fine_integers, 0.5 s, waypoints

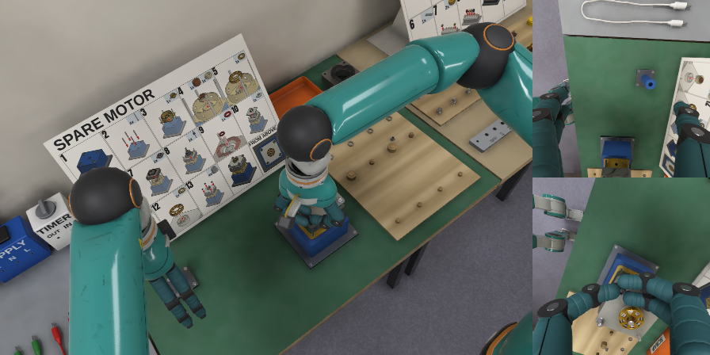R 500 -2 131, 0 0 -100, 96 27 0, 0, tips 0 -10 130, 12 5 129, -12 9 131. L 596 225 172, 0 0 -100, 97 -25 0, 126, tips 0 76 146, 12 -74 147, -12 -74 147. Base. Camera 277 262 778, 44 -36 -82, -75 -65 -11
50001,-199,13073,19023,24975,-23,0,0,-999,12960,1152,490,12897,-1151,893,13143,59619,22491,17192,-24829,-19192,52,12610,0,7569,14585,1152,-7408,14660,-1152,-7394,14664,0,0,0

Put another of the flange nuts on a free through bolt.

50135,-227,12999,21277,22661,-141,24,0,-1066,12989,1152,549,12880,-1151,1014,13172,59591,22495,17162,-24831,-19191,51,12577,0,7558,14590,1152,-7399,14667,-1152,-7385,14672,1,-2,0
